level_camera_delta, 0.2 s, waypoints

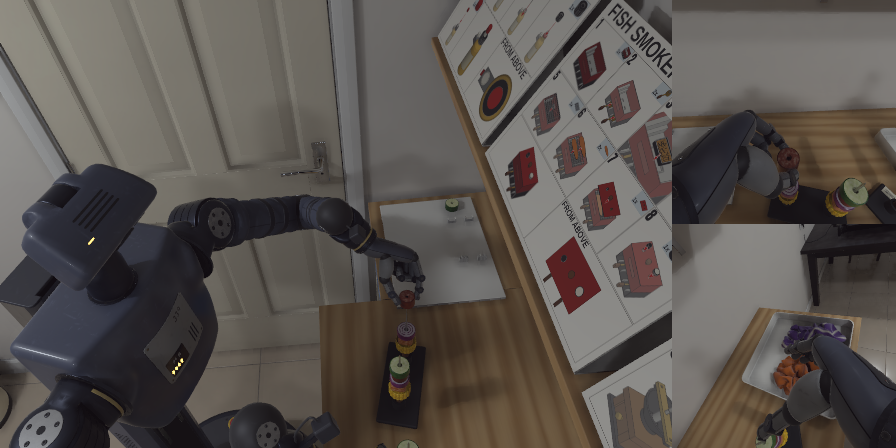R 12 790 230, 69 64 33, 18 28 -94, 96, tips 15 -12 123, 21 106 124, 4 106 125, -13 107 122, -28 104 102. L 75 863 623, 17 80 -57, -96 1 -28, 14, tips 15 -25 124, 16 -65 125, 7 -44 63, -10 -43 56, -22 -42 51. Base. Camera 1967, -6 72 70, 100 8 0

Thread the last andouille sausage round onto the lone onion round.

R500500500 L496501496500502501486t502483496i502516495m500500500r500500500l501500500 B500500500
